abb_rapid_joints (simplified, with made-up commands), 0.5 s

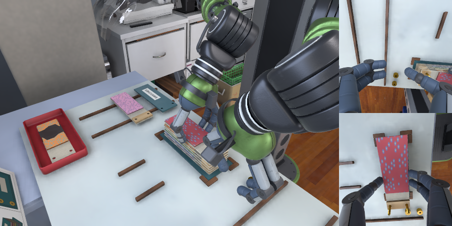R joints -51 18 77 -35 -72 -126, 461 150 73, 0 -8 -100, -100 0 0, 52, tips 0 -34 145, 12 35 146, -12 35 146. L joints 21 13 89 40 -112 81, 515 316 104, 0 0 -100, 0 -100 0, 34, tips 0 26 129, 12 -25 131, -12 -25 131. Torso joints 663. Base. Camera 749 465 446, -46 -66 -60, -81 59 -3
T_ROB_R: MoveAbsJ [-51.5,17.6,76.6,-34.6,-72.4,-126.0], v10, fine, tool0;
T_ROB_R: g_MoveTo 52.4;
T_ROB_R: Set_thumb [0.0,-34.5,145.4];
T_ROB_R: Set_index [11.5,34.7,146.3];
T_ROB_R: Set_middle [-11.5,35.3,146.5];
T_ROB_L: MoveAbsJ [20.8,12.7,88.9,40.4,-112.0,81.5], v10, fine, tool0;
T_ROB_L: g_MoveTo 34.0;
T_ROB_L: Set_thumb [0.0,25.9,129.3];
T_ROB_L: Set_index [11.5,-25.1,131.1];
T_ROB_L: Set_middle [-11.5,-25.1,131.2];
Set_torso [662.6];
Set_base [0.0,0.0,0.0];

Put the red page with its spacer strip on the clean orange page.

T_ROB_R: MoveAbsJ [-51.4,17.6,76.3,-34.7,-72.0,-125.9], v10, fine, tool0;
T_ROB_R: g_MoveTo 55.1;
T_ROB_R: Set_thumb [0.0,-36.7,145.3];
T_ROB_R: Set_index [11.5,36.9,146.4];
T_ROB_R: Set_middle [-11.5,37.4,146.5];
T_ROB_L: g_MoveTo 34.1;
T_ROB_L: Set_thumb [0.0,26.8,129.5];
T_ROB_L: Set_index [11.5,-25.2,131.0];
T_ROB_L: Set_middle [-11.5,-25.2,131.1];
Set_base [0.1,-0.1,0.0];
